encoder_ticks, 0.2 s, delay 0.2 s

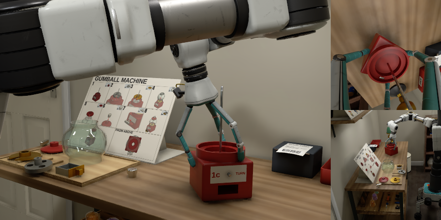R joints 109 36 -104 97 -96 84 -82, 593 -137 98, 23 -15 -96, 76 -58 27, 121, tips 0 -61 200, 52 40 200, -61 42 199. Torso joints 281. Base. Camera -191 -667 359, 74 66 -15, 67 -74 0
3286,2460,866,3157,952,3004,1120,121,0,-61,200,52,40,200,-61,42,199,281,0,0,2048

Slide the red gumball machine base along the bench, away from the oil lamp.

3296,2452,873,3174,953,3009,1146,127,0,-64,200,56,41,200,-63,43,199,281,0,0,2048
